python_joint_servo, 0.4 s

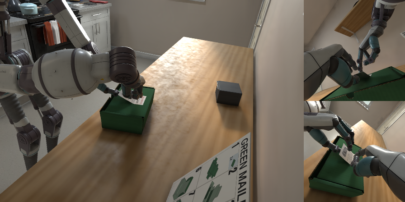R joints 64 26 -37 70 82 -88 -66, 778 -133 955, 0 5 -100, -3 100 5, 0, tips 44 95 117, 40 136 150, 7 50 80. L joints 43 12 -67 98 -65 -87 89, 696 -67 969, 84 22 -50, -44 -26 -86, 19, tips 21 -38 153, 30 -77 155, 6 -77 154. Torso joints 538. Base. Camera 1087 -781 1416, -29 80 -52, 92 38 7
right.servo_j([1.123, 0.446, -0.640, 1.226, 1.424, -1.531, -1.152])
right.gripper.move(0.000)
right.move_thumb(0.044, 0.095, 0.117)
right.move_index(0.040, 0.136, 0.150)
right.move_middle(0.007, 0.050, 0.080)
left.servo_j([0.750, 0.210, -1.168, 1.717, -1.130, -1.517, 1.551])
left.gripper.move(0.019)
left.move_thumb(0.021, -0.038, 0.153)
left.move_index(0.030, -0.077, 0.155)
left.move_middle(0.006, -0.077, 0.154)
torso.move(0.538)
base.move(0.000, 0.000, 0.000)

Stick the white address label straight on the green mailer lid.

right.servo_j([1.129, 0.461, -0.633, 1.209, 1.431, -1.548, -1.174])
right.move_middle(0.008, 0.049, 0.080)
left.servo_j([0.751, 0.191, -1.087, 1.782, -0.917, -1.532, 1.405])
left.move_thumb(0.022, -0.038, 0.153)
